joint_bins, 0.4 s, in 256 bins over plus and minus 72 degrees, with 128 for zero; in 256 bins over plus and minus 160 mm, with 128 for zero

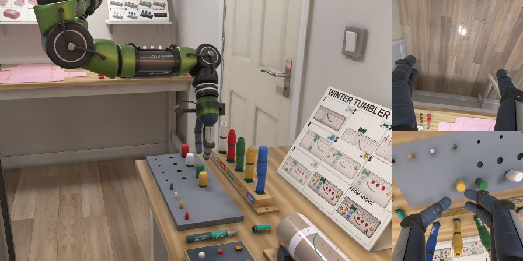R joints -4 3 84 -36 -96 -77, 463 -250 109, 0 4 -100, 17 98 4, 21, tips 0 -19 145, 12 19 146, -12 19 147. L joints 65 32 64 -38 -110 -74, 253 741 238, 0 0 -100, -100 0 0, 126, tips 0 75 145, 12 -74 147, -12 -74 147. Torso joints 841. Base. Camera 72 -1178 519, 34 88 -33, 93 -36 2

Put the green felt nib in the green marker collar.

124 115 136 127 145 113 27 128 129 129 128 127 129 128 126 129 128 128 128 128 128 128 255 128 128 128 128 128 128 128 128 128 128 128 128 128
